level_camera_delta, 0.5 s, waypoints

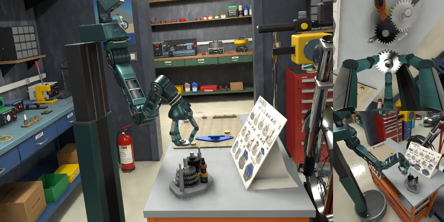R 25 473 1407, 0 100 0, -99 0 14, 50, tips 0 -33 151, 31 18 151, -27 16 151. Base. Camera 633, -2 24 97, 100 9 0

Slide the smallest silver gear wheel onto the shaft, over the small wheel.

R490501427499510500485t500520492i472484487m524486488 B500500500
